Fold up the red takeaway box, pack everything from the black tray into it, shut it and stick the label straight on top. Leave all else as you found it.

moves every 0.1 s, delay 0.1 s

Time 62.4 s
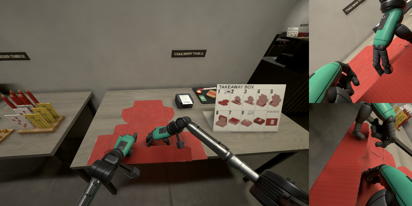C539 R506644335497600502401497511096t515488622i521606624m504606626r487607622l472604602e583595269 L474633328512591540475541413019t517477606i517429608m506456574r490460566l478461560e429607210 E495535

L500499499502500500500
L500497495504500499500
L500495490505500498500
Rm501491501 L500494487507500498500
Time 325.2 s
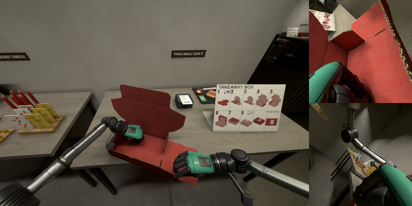C539 R522621291439579502421438502000t515546622i522551626m504549625r488551622l473553610e621565236 L476643339500599515400501496000t515463625i521451625m504449625r487449622l473447609e410592263 E495535

Lt500494500
L497512500t500495499i500501500m500501500
R499500501 Lt501490496i499505498m500502498
R495501496 Lt501487495i499506497m500503498
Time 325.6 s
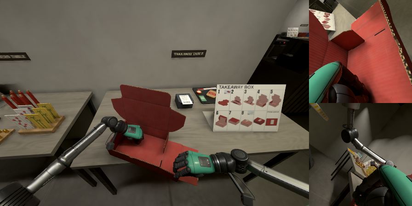C539 R522621291439579502421438502000t515546622i522551626m504549625r488551622l473553610e621565236 L476643339500599515400501496000t515461625i521450625m504450625r487449622l473447609e410592263 E495535

R490503489499499501500 Lt501485494i499507497
R485503483499500502500 Lt502485495
R482504479500500502500 Lm501502499
R484508479500500502500
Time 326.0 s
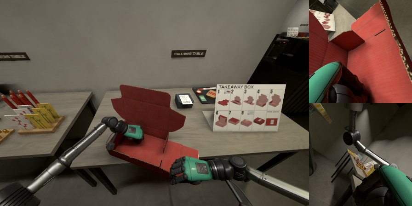C539 R516623283437578502422437502000t515546622i522551626m504549625r488551622l473553610e620567233 L476643339501599514400501496000t514459624i521451625m504451624r487449622l473447609e410592262 E495535

R488513484e496509493
R494520491
R499523498
R500523500
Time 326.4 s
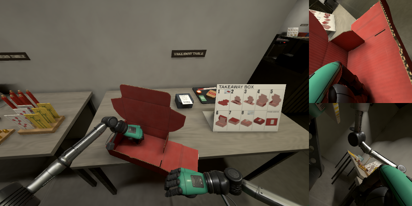C539 R513629278436577502423436502000t515546622i522551626m504549625r488551622l473553610e619571231 L476643339501599514400501496000t514459624i521451625m505451624r487449622l473447609e410592262 E495535

R500520501
R502516503
R504512506
R506506511500500499500
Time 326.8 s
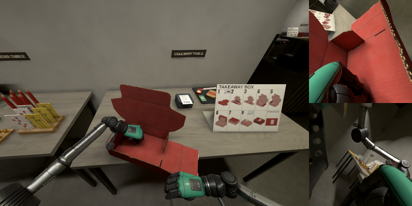C539 R514637279436577502423436502000t515546622i522551626m504549625r488551622l473553610e615577229 L476643339501599514400501496000t514459624i521451625m505451624r487449622l473447609e410592262 E495535

R509502515500500497500
R511500517500500496500
R511499517500500496500e505492511
R508497518499501494500
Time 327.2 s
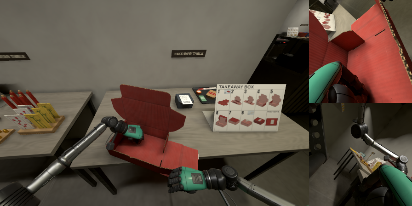C539 R519638285439580502420439501000t515546622i522551626m504549625r488551622l473553610e616576232 L476643339501599514400501496000t514458624i521451625m505451624r487449622l473447609e410592262 E495535

R506496519499502492500
R504496519500503491500
R502496520500503492500
R500495520499502493500
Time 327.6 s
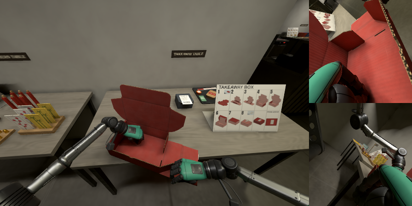C539 R521637291449586503414449504000t515546622i522551626m504549625r488551622l474552609e618573237 L476643339501599514400501496000t514459624i521451625m505451624r487449622l473447609e411592263 E495535

R498494519499502493500
R498494519499502494500
R497495519500502494500
R493497517500501493500
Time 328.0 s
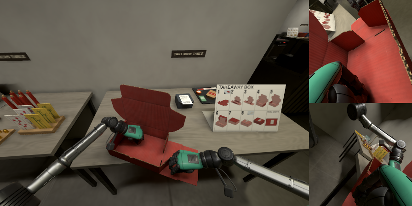C539 R521634300458591504409458508000t515546622i522551626m504549625r488551622l474552609e618572244 L476643339501599514400501496000t514459624i521451625m505451624r487449622l473447609e411592262 E495535

R488498515499501492500
R486498515499500492500
R486497516499500492500
R486497517499498493500
